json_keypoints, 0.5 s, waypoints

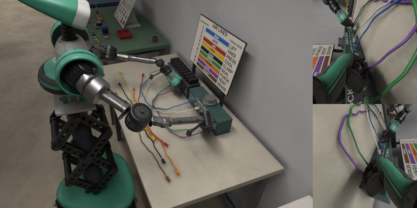R 607 -328 33, 50 -6 -86, -1 100 -7, 0, tips 18 37 106, 19 55 108, 7 45 63, -10 43 56, -21 42 51. L 625 68 38, 54 3 -84, -6 100 -1, 0, tips 19 -36 106, 21 -55 109, 7 -45 63, -10 -43 56, -22 -41 51. Base. Camera 5 -1169 982, 27 74 -61, 94 -35 0
{"right": {"points": [546.9, -321.8, 136.2, 607.2, -338.5, 33.3, 607.0, -318.5, 31.9], "thumb": [17.6, 37.4, 106.2], "index": [19.4, 54.6, 108.2], "middle": [6.5, 44.6, 63.2], "ring": [-9.8, 43.2, 56.1], "little": [-21.4, 41.8, 50.9]}, "left": {"points": [560.7, 64.9, 138.9, 624.7, 78.0, 37.8, 625.9, 58.0, 37.9], "thumb": [18.6, -35.8, 105.5], "index": [20.9, -54.6, 108.6], "middle": [6.6, -44.7, 62.8], "ring": [-9.8, -43.1, 56.2], "little": [-22.3, -41.5, 50.6]}, "base": [0.0, 0.0, 0.000]}

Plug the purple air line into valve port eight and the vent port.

{"right": {"points": [541.3, -321.5, 135.8, 601.4, -338.2, 32.8, 601.2, -318.2, 31.3], "thumb": [18.4, 41.8, 104.2], "index": [19.8, 50.7, 106.2], "middle": [6.6, 45.6, 62.7], "ring": [-9.9, 43.5, 56.0], "little": [-21.1, 41.8, 50.8]}, "left": {"points": [569.8, 66.4, 141.5, 636.5, 80.0, 42.2, 637.9, 60.0, 42.4], "thumb": [18.4, -44.6, 101.9], "index": [20.4, -45.7, 103.3], "middle": [6.6, -44.7, 62.7], "ring": [-10.2, -42.7, 56.2], "little": [-22.0, -41.5, 50.5]}, "base": [-0.4, 0.0, -0.001]}
